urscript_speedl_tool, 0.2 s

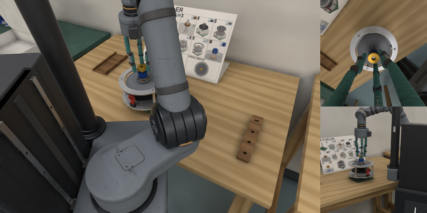R -98 448 678, -1 100 1, 88 1 -48, 45. Base. Camera 631, -4 70 71, 100 6 0

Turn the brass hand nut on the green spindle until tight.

speedl(in_tool([0.000, 0.000, 0.000, 0.01, -0.02, 0.03]), a=5)
rq_move(245)
set_base([0.000, 0.000, 0.00])
